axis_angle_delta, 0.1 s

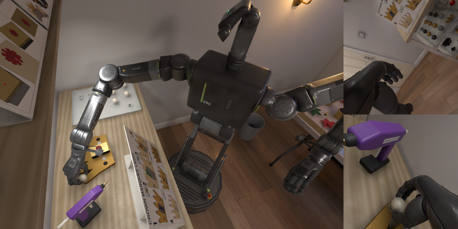R 567 -400 59, 0 0 -100, 99 13 0, 29, tips 15 25 125, 23 68 126, 6 68 125, -10 40 65, -21 39 59. L 114 434 162, 35 27 -89, -77 63 -11, 60, tips 15 -9 124, 21 -84 125, 4 -84 125, -12 -85 122, -27 -84 111. Base. Camera 632 90 896, -58 -31 -75, -53 85 5

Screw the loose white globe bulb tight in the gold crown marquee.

right position: 0.1 0.0 0.1; rotation: 0.00 0.00 -1.00 11.5; gripper: 1.4; thumb: 0.1 1.2 -0.3; index: -0.1 -0.5 -0.2; middle: -0.1 -0.5 -0.2; ring: 0.0 0.0 -0.2; little: 0.1 0.0 -0.3
left position: 0.0 0.0 0.0; rotation: -0.89 0.45 -0.07 0.1; thumb: 0.0 0.0 0.0; index: 0.0 0.0 0.0; middle: 0.0 0.0 0.0; ring: 0.0 -0.1 0.0; little: -0.1 -0.3 -0.2
base: 0.0 0.0 0.0
